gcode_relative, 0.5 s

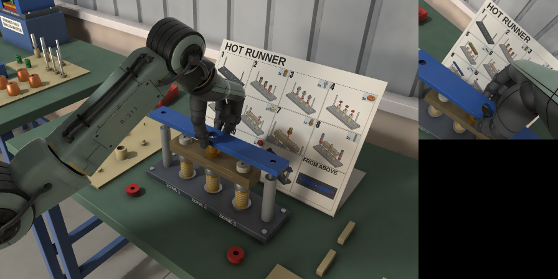R 481 240 168, 0 1 -100, 75 66 1, 37, tips 20 26 149, 29 82 150, 6 81 150, -14 51 67. Base. Camera 341 -407 597, 16 81 -56, 98 -20 -1

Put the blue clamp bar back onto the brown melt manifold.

G91 G1 X-0.4 Y-0.2 Z-19.9 A0.0 B0.0 C0.0 S22.4
M100 (thumb) -1.2 0.1 -0.1
M100 (middle) 1.0 -0.7 -0.6
